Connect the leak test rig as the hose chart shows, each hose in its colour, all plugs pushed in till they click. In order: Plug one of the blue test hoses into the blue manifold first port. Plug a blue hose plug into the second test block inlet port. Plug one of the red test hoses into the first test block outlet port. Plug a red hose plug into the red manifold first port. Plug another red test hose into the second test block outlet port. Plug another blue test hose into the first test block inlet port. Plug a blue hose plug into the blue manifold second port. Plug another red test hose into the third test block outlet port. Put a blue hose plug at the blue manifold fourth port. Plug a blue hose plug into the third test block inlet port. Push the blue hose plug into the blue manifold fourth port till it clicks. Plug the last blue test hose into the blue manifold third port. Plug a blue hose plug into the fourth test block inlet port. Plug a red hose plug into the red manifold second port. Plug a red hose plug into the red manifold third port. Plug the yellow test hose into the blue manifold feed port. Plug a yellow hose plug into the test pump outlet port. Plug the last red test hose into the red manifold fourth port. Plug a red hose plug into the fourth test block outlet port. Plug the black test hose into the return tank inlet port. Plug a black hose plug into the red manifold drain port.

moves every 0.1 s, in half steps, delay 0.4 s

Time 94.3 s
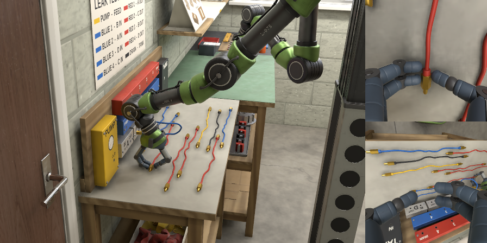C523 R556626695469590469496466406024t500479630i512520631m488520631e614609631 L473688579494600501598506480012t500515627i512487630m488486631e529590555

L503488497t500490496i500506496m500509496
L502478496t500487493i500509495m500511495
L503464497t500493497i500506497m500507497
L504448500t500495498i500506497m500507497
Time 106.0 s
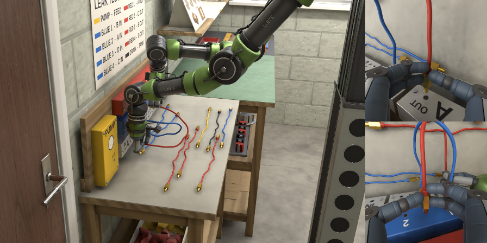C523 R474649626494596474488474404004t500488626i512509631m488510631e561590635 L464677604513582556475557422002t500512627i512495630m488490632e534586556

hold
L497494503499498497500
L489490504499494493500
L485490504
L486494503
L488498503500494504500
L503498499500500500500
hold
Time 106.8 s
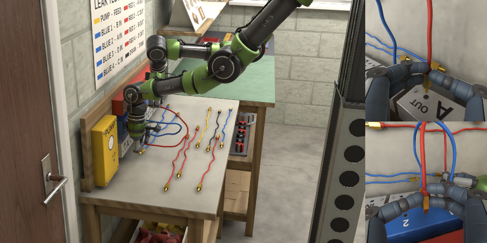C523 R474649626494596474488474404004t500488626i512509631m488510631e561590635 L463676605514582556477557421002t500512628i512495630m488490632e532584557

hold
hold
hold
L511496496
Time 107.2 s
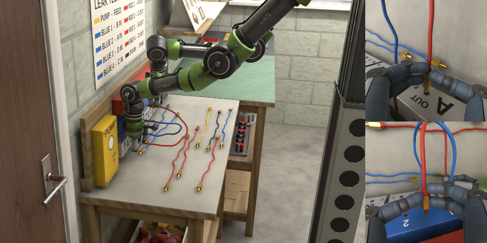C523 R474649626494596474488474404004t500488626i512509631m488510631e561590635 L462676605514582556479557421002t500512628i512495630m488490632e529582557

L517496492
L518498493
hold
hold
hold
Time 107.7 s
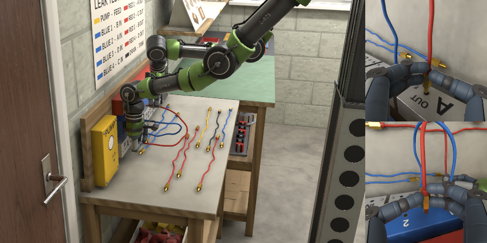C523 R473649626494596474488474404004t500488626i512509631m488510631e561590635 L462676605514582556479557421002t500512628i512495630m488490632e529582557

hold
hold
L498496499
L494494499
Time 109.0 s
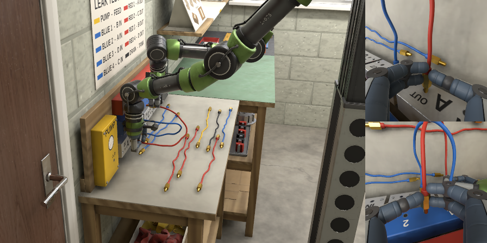C523 R474649626494596474488474404004t500488626i512509631m488510631e561590635 L461676605511582556480557421002t500512628i512495630m488490632e529582557

hold
hold
L498494499
L503494497
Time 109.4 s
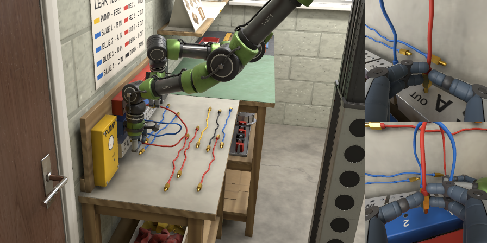C523 R474649626494596474488474404004t500488626i512509631m488510631e561590635 L461676605509582557480557421002t500512628i512495630m488490632e531584556

L511496496
L517500496
L519500497t500490494i500507496m500511493
Lt500492496i500506497m500510494
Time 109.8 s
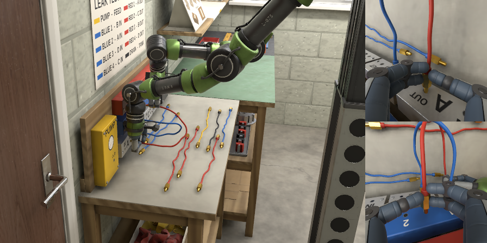C523 R474649626494596474488474404004t500488626i512509631m488510631e561590635 L461676605509582557480557421002t500512628i512495630m488490632e531584556

hold
L503498499
hold
hold
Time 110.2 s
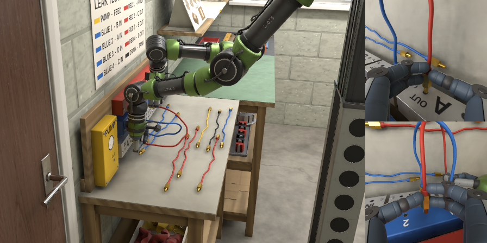C523 R473649626494596474488474404004t500488626i512509631m488510631e561590635 L463676604509582557480557421002t500512628i512496630m488490632e535586555

hold
L498502504499502497500
L494502508499504493500
L490502509
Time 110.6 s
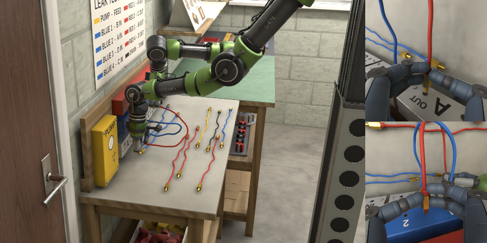C523 R474649626494596474488474404004t500488626i512509631m488510631e561590635 L463676604509582557479557421002t500512628i512496630m488490632e535587555

L489498506
L488498503502496505500t500491495
L488496503502492512500
L488496503503492512500i500507496m500511493
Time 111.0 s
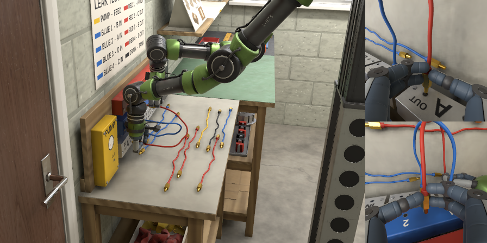C523 R474649626494596474488474404004t500488626i512509631m488510631e561590635 L462677605512582556480558421002t500512628i512496630m488490632e532585556

Lt500490493i500508495m500512492
Lt500488493i500509495m500513492
Lt500488492i500509494m500513491
hold
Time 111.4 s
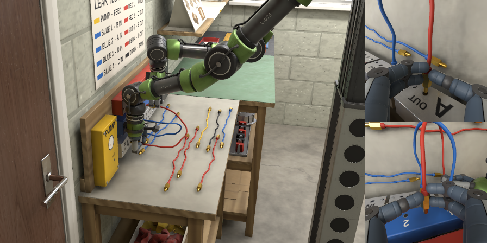C523 R474649626493596474488474404004t500488626i512509631m488510631e561590635 L461677606509582557480557421002t500512628i512496630m488490632e530582557

hold
L495494502
L504494500
L512496498
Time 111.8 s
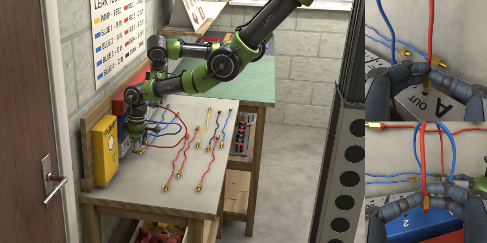C523 R474649626493596474488474404004t500488626i512509631m488510631e561590635 L461678606507582557480558421002t500512628i512496630m488490632e532584557

L519498497
L519498497t500490494i500504498m500513492
Lt500493496i500500501m500511493
hold
L505498498m500512493
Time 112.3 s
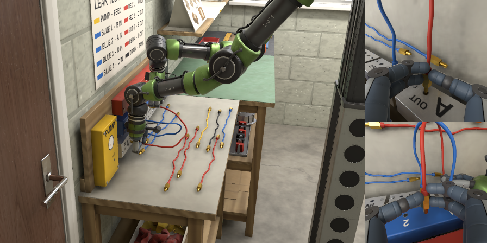C523 R473649626494596474488474404004t500488626i512509631m488510631e561590635 L461677606506581558480558421000t500512628i512499627m488490632e534586556

Lt500492495
Li500501500
L498498499499506497500t500491495m500513493
L491494496497514492500i500502499
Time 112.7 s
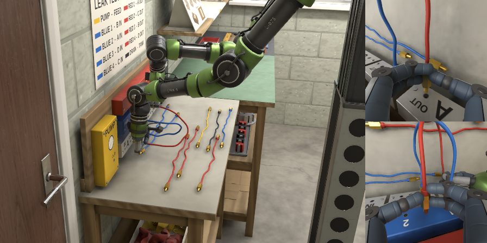C523 R474649626494596474488474404004t500488626i512509631m488510631e561590635 L463677606506581558480558421000t500511627i512502626m488489633e537588555

L486490498497518492500t500490494m500513492
L483490499m500514492
L486494503500504500500t500489493m500514491
L488496503501494507500i500503498m500515491
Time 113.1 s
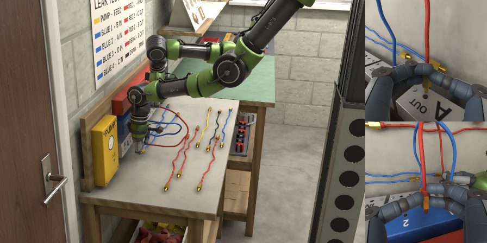C523 R473649626494596474488474404004t500488626i512509631m488510631e561590635 L463677605507581558479558421000t500511627i512502626m488490633e536587555

L503498499500500500500
L503498499
Li500503499
hold
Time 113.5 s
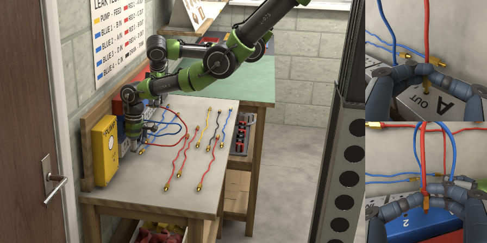C523 R474649626494596474488474404004t500488626i512509631m488510631e561590635 L461677605514582556476558422000t500511627i512502626m488489633e529582557

hold
L512496498
L519496497
L519496495
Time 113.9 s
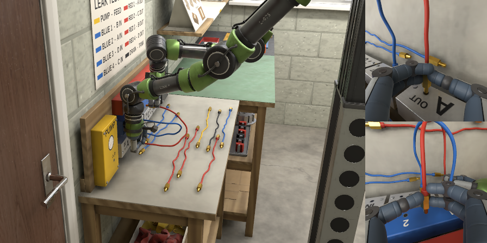C523 R473649626494596474488474404004t500488626i512509631m488510631e561590635 L461677605514582556476558422000t500511627i512502626m488489633e529582557

hold
hold
hold
L502498501
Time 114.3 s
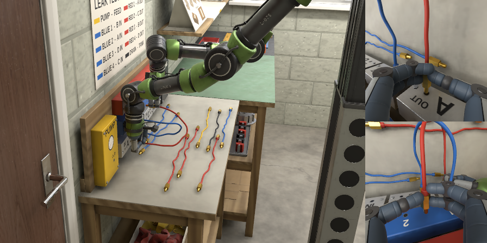C523 R473649626494596474488474404004t500488626i512509631m488510631e561590635 L462677605514582556476558422000t500511627i512502627m488489633e531584557

hold
L500498500
L495496502500502500500
L488496502
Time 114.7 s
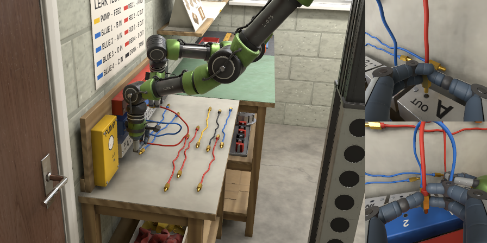C523 R474649626494596474488474404004t500488626i512509631m488510631e561590635 L463676604514582556476558422000t500511627i512502627m488489633e533585556

L486498503499502502500
L486498503500498504500
L488500503502494510500
L487502505503492512500
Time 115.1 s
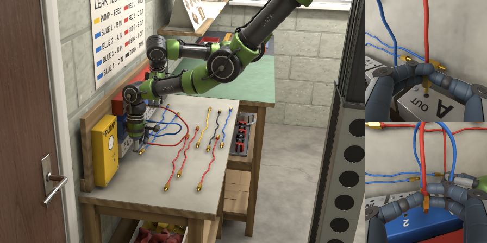C523 R473649626494596474488474404004t500488626i512509631m488510631e561590635 L463676605514582556475558422000t500511627i512502627m488489633e532584556

hold
hold
hold
hold
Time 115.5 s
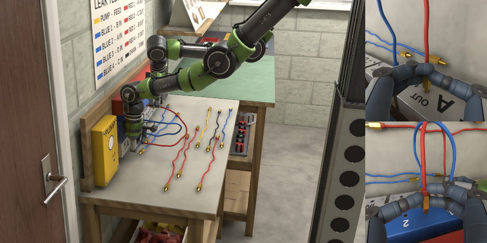C523 R474649626494596474488474404004t500488626i512509631m488510631e561590635 L460676605512582556475557422000t500511627i512502627m488489633e529582557

hold
L494494499501498503500
L487490499502496505500
L482490501502496505500
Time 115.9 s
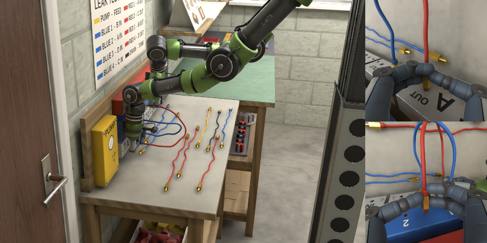C523 R474649626494596474488474404004t500488626i512509631m488510631e561590635 L459677606508582557474557422000t500511627i512502627m488489633e531584557

L479492504
L476492505
L475492507
L475492507
hold
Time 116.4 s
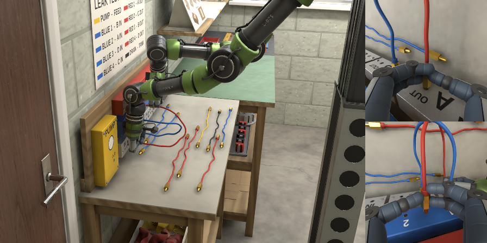C523 R474649626494596474488474404004t500488626i512509631m488510631e561590635 L459677605506581558475557422000t500511627i512503626m488489633e532584556

hold
hold
hold
L492494503
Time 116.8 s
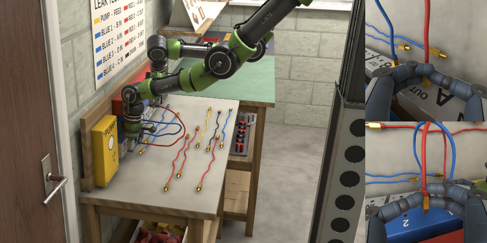C523 R474649626493596474488474404004t500488626i512509631m488510631e561590635 L457676605506581558475557422000t500510627i512503626m488489633e529582557

L500494500t500491495m500512493
L502494501t500497498i500501500m500504498
Lt500501500i500499500m500499500
Lt500502500i500498500m500498500
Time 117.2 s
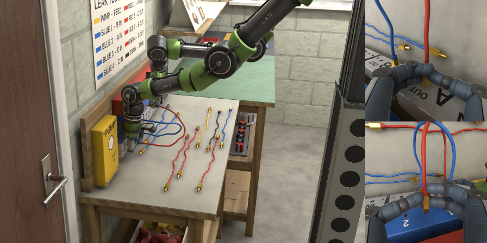C523 R474649626493596474488474404004t500488626i512509631m488510631e561590635 L457676605506581558475557422000t500510627i512503626m488489633e529582557

Lt500504500i500496500m500497500
Lt500505500i500495500m500496499
Lt500510501i500479503m500491498
Lt500507501i500477504m500493498
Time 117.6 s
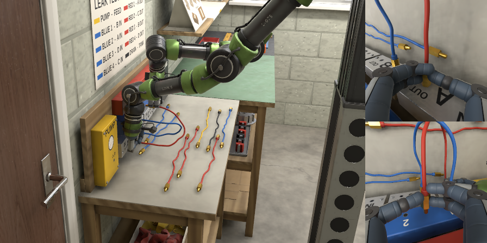C523 R473649626494596474488474404004t500488626i512509631m488510631e561590635 L457676605505581558475557422000t500511627i512502626m488488633e532584556

Lt500504501i500477504
L502496501t500501501i500489503m500495499
L504492500i500499501
L511482490i500503501
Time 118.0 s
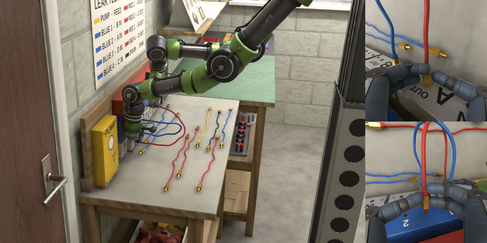C523 R474649626494596474488474404004t500488626i512509631m488510631e561590635 L457676605505581558475557422013t500518628i512492627m488484632e532584556

L519470482m500495500
L523464473
L524464471m500499500
L517474477m500502500
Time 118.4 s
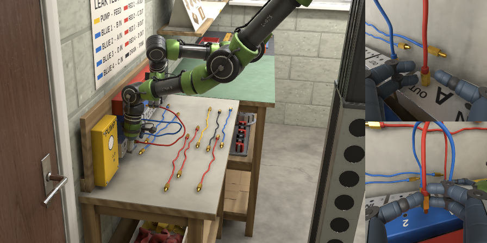C523 R473649626494596474488474404004t500488626i512509631m488510631e561590635 L457676605505581558475558422024t500521629i512478630m488482630e532584556

L509486489500500500500
hold
L503500499
hold
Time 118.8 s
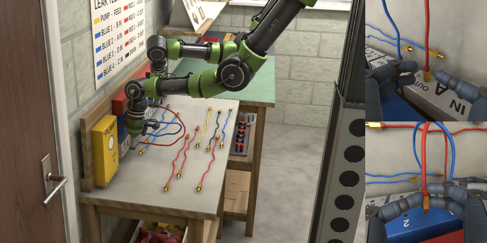C523 R474649626494596474488474404004t500488626i512509631m488510631e561590635 L461670601505581558474557422025t500521629i512480630m488478630e539590552

hold
hold
L509496495
R503498499 L516492487
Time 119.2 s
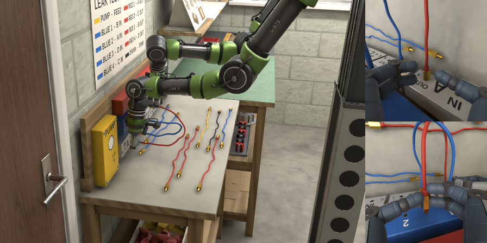C523 R473649626494596474488474404004t500488626i512509631m488510631e561590635 L461670600505581558474557422024t500521629i512480630m488480630e541591551

R501494494 L531484470499500502500
R498486484 L542474453497500503500
R494474465 L555462428496500505500
R490462448 L559450410495500507500
R483456438501500498500 L561440400494500508500
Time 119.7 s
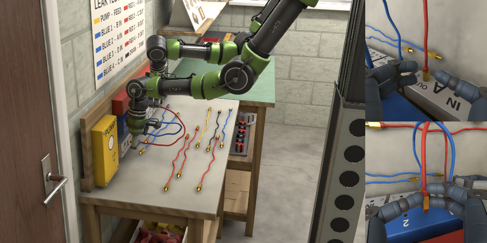C523 R474649626494596474488474404004t500488626i512509631m488510631e561590635 L462669599505581558475557422024t500521629i512480630m488480630e542592550

R476454439 L559432395492500508500
R471462450 L561432391492500508500
R469472467 L563434390493500506500
R474484484498502499500 L566438389493502506500
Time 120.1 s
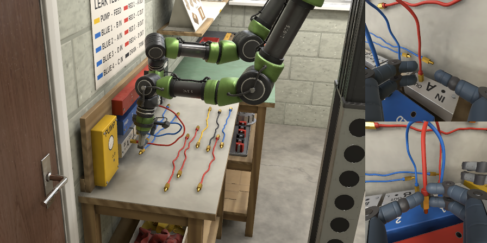C523 R472646621494596474488474404004t500488626i512509631m488510631e559589633 L470664589502583556473555421024t500521629i512480630m488480630e555598544

R480492496 L566438389493502506500
L565438391492502508500
L562436392492500508500
L562436392492500508500
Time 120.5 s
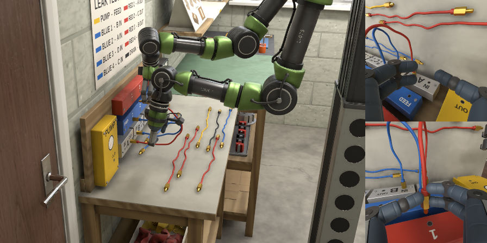C523 R468639612494597475488474404004t500488626i512509631m488510631e553584629 L480652570498585553471550418024t500521629i512480630m488480630e571602537

L564438388492500508500
L567436387492502508500
L568432390492502508500
L564432393492502508500
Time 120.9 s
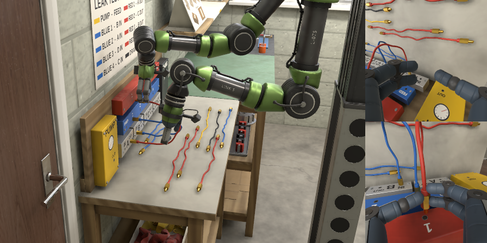C523 R465639611495596474487474404004t500488626i512509631m488510631e550582628 L491642551495587549468545417024t500521629i512480630m488480630e584603534

L559434395492500508500
R502498501 L553442403493500506500
L546450415493500506500
L534464436496502505500
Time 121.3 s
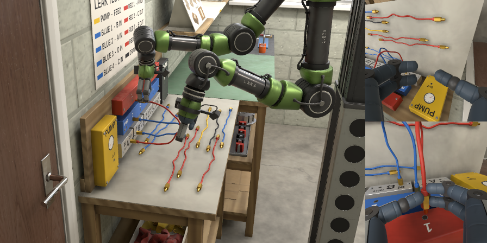C523 R465639611494596474487474404004t500488626i512509631m488510631e550582628 L502631532490588546466540415024t500521629i512480630m488480630e594602536

L524476456
L514486478
hold
hold
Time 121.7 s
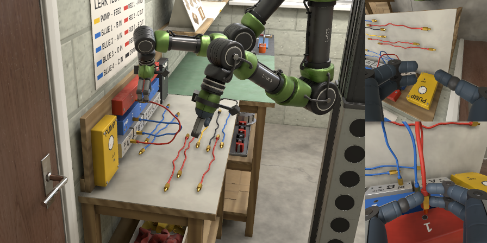C523 R465639611494596474487474404004t500488626i512509631m488510631e550582628 L511620515487589543464536414024t500521629i512480630m488480630e595602539

hold
hold
hold
hold
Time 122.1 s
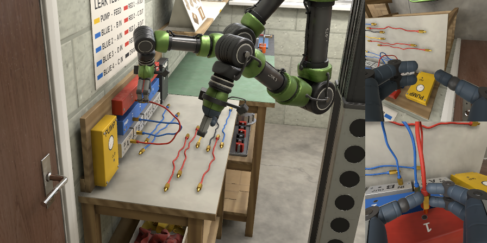C523 R465639611494596474487474404004t500488626i512509631m488510631e550582628 L514617509486590542463535414024t500521629i512480630m488480630e594602540

R503498503
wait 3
R498498506
R492500508500502500500
R487500510
R486500507
R486498507
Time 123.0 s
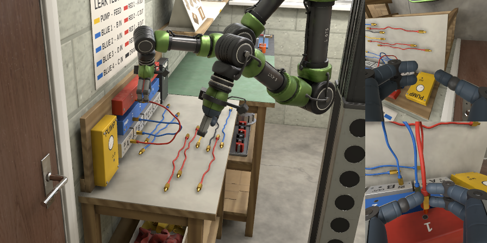C523 R465639611494596474487474404004t500488626i512509631m488510631e550582628 L514617509486590542463535414024t500521629i512480630m488480630e594602540

R487498505
R489498504t500510495i500490493m500489494
hold
hold
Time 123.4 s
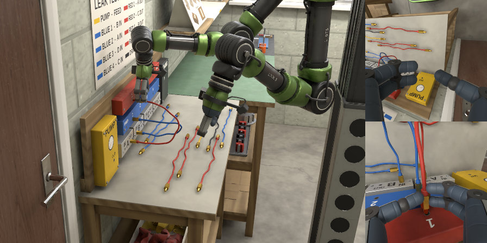C523 R462639613494596474486474405004t500488626i512509631m488510631e548580628 L514617509486590542463535414024t500521629i512480630m488480630e594602540

R501498503500500500500 L502500501
R501498503
hold
R498496504501500503500 L502498501
